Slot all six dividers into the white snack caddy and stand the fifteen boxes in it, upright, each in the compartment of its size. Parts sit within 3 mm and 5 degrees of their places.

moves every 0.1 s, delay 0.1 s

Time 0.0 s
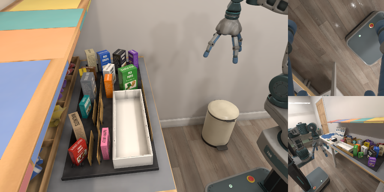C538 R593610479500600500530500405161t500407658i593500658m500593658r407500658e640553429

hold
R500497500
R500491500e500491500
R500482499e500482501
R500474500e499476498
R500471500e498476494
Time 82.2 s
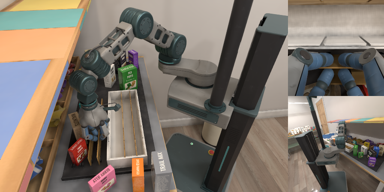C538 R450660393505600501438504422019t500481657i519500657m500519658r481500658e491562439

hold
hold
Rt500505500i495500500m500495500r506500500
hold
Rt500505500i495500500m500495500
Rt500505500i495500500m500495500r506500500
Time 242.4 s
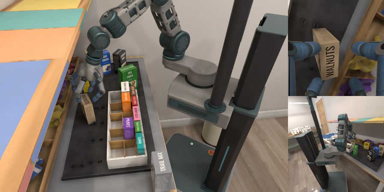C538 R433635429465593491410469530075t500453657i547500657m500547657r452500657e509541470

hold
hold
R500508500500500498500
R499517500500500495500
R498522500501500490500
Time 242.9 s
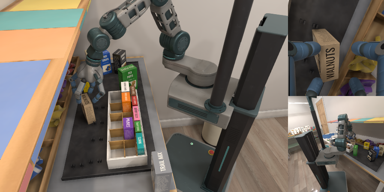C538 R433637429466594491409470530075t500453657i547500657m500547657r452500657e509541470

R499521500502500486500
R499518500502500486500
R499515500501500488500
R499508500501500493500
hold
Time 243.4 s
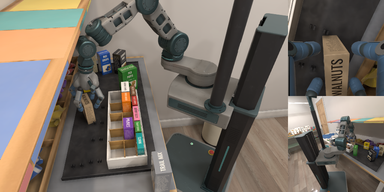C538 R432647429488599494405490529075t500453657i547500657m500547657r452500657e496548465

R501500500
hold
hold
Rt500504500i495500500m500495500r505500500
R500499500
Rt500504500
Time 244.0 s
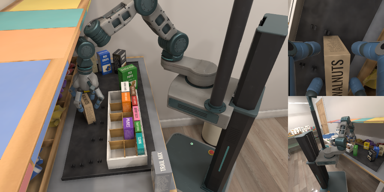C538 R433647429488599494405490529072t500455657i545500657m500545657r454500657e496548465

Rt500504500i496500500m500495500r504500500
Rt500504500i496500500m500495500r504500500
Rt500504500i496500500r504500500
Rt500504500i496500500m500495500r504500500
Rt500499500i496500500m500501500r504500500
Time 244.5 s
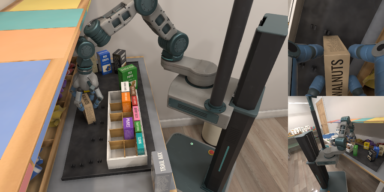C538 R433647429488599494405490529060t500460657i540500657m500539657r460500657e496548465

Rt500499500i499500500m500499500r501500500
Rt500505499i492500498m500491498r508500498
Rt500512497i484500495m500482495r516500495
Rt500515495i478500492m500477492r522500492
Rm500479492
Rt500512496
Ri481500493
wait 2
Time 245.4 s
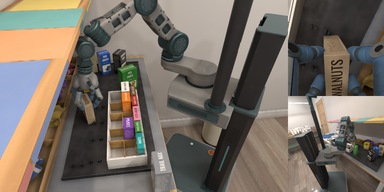C538 R433647429488599494405490529053t500463656i536500657m500536657r463500657e496548465

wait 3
R501494500500497501500
R503489500500492503500
R507483501501483507500
R512481501502474510500
R517480499503468510500
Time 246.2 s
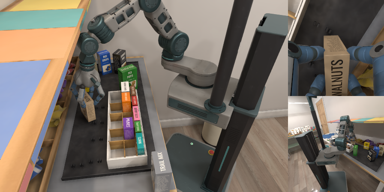C538 R435641429480598491402481507053t500463656i536500657m500536657r463500657e503544468

R520482498504465508500
R520482495506465504500
R520482494507465502500
R519482492507465500500
R519483492507465499500
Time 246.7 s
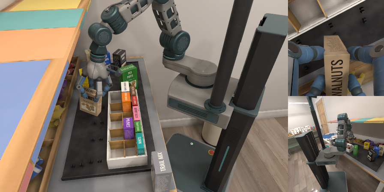C538 R444632426479597487416475451053t500463656i536500657m500536657r463500657e511540472

R519482492506464499500
R520483491506464498500
R520482491505465498500
R520483491505465498500
R520484492504464498500
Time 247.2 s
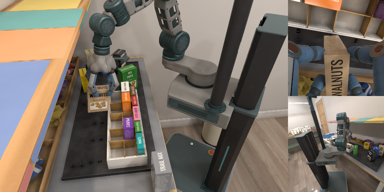C538 R456622422490599487468485406053t500463656i536500657m500536657r463500657e516537474

R520484492504464498500
R520485492504464498500
R521486492503464498500
R522487493503464497500
R523489495503465496500
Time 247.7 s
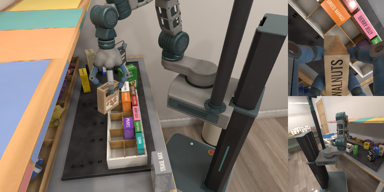C538 R467615418501600491532491406053t500463656i536500657m500535657r463500657e517537473

R523493496503465495500
R523497498503466495500
R519501499503471495500
R515502500502479495500
R508502500501489497500
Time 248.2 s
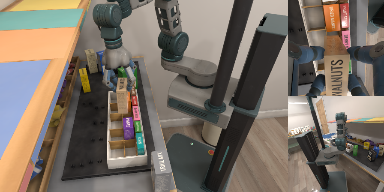C538 R477613417511599499574491433053t500463656i536500657m500535657r463500657e516537470

R503501501501496499500
hold
hold
R500507499
R501515499
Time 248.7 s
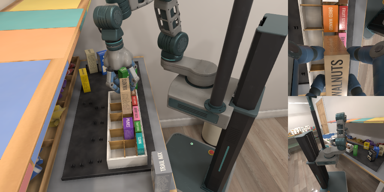C538 R478614417513599501578490438053t500463656i536500657m500535657r463500657e516537469

R501522500
R500525500
R500526501
R500525500
R500521500e498508499
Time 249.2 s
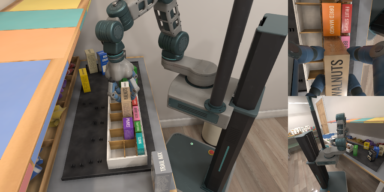C538 R479627417513599501578490438053t500463656i536500657m500535657r463500657e514539467

R500518500m499481492e498505498
R501517501m499481492e498503497
R500520499m499481492e497504496
R500524500m499481493
R500526501m499481493
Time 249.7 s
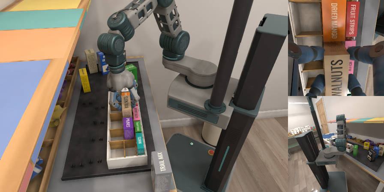C538 R479637417513599501578490438053t500463656i536500657m500535657r463500657e513542466

R500522500m499481493
R500514500m499481493
R501506501m498481493
Rm498481493
R500500500m498481493
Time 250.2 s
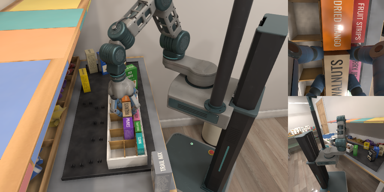C538 R479645417513599501578490438053t500463656i536500657m500535657r463500657e510544463

Rm498481493
Rm498481493
Rt500506498i491500497m499490497r510500497
Rt500501500i501500500m500501500r501500500
R500499500t500498500i502500500m500502500r498500500
Rt500496500i504500500m500504500r496500500
Rt500492500i508500500m500508500r492500500
Rt500491500i509500500m500510500r492500500
Rm500508500
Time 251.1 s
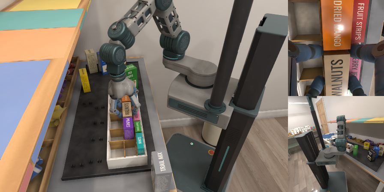C538 R479645417513599501578490438069t500456657i543500657m500543657r456500657e511544463

Rt500498500i503500500m500503500r497500500
R500498500t500497501i504500501m500503501r496500501
R499491500
R497482500m500502500r497500500
R495476501499502501500r499500500
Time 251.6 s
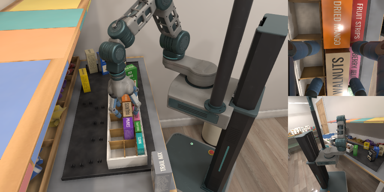C538 R478641417513599501578490438079t500451658i549500658m500549658r451500658e511543464

R492476504499507502500
R485481512499514503500
R476487521498522504500
R466495532497528505500
R459501540496530506500
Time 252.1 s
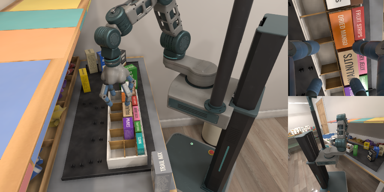C538 R468633425506600495557492418080t500450658i549500658m500549657r450500658e514540472

R457506543496530507500
R457508544496530507500
R457509544496530508500
R456510545495530509500
R456510545494530509500
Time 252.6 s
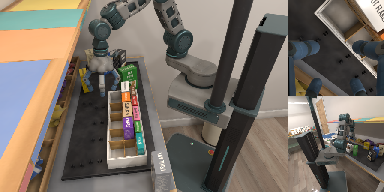C538 R447636445491599489513490401080t500450658i549500658m500549657r450500658e512541481

R456509544494530509500
R459507539494528508500
R465505533495523508500
R474503524496517506500
R482502516497512505500e497506507
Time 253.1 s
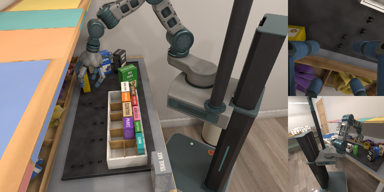C538 R426640465472595488468479408080t500450658i549500658m500549657r450500658e507544488

R491502508
R497500503
R500499499500500501500
R500500499
hold
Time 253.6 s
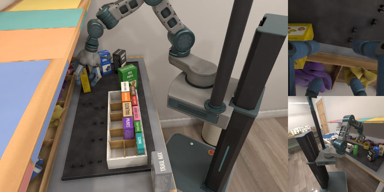C538 R423641468468594488462476411080t500450658i549500658m500549657r450500658e506546490

hold
R497502508
R494504516
R492507523
R491507525
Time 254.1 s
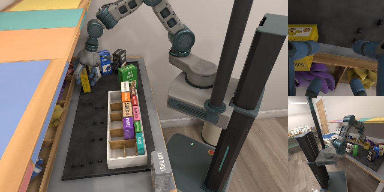C538 R421642473468594488462476411080t500450658i549500658m500549657r450500658e505546491

R491508527
R490508528
R491508527
R491507525
R493506521
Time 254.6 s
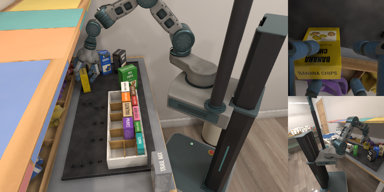C538 R417646486468594488462476411080t500450658i549500658m500549657r450500658e501550497

R494504515
R497502508
hold
hold
hold
Rt500505500i494500500m500495500r505500500
